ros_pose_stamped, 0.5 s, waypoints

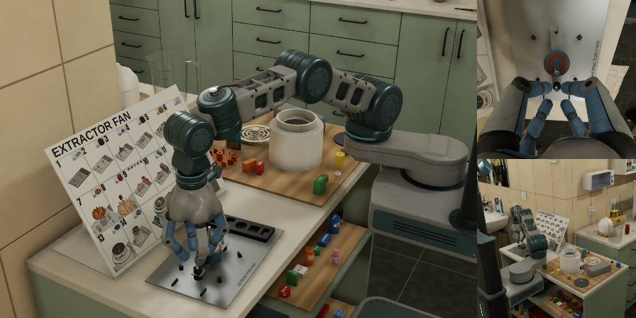R 396 519 76, 0 0 -100, -76 65 0, 28, tips 0 -24 158, 24 0 158, 0 24 157, -23 0 158. Base. Camera -175 1286 797, 46 -75 -47, -86 -51 -1
pose: {position: {x: 0.3958, y: 0.5193, z: 0.0759}, orientation: {x: 0.416, y: -0.910, z: 0.000, w: 0.002}}
gripper: {position: 0.0283}
thumb: {thumb_x: 0.0000, thumb_y: -0.0237, thumb_z: 0.1576}
index: {index_x: 0.0236, index_y: 0.0000, index_z: 0.1577}
middle: {middle_x: 0.0000, middle_y: 0.0237, middle_z: 0.1571}
ring: {ring_x: -0.0233, ring_y: 0.0000, ring_z: 0.1576}
base: {forward: 0.0000, left: 0.0000, turn_left: 0.000}

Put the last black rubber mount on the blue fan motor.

pose: {position: {x: 0.3955, y: 0.4860, z: 0.1320}, orientation: {x: 0.416, y: -0.909, z: 0.000, w: 0.003}}
gripper: {position: 0.0282}
thumb: {thumb_x: 0.0000, thumb_y: -0.0239, thumb_z: 0.1578}
index: {index_x: 0.0239, index_y: 0.0000, index_z: 0.1577}
middle: {middle_x: 0.0000, middle_y: 0.0238, middle_z: 0.1570}
ring: {ring_x: -0.0234, ring_y: 0.0000, ring_z: 0.1576}
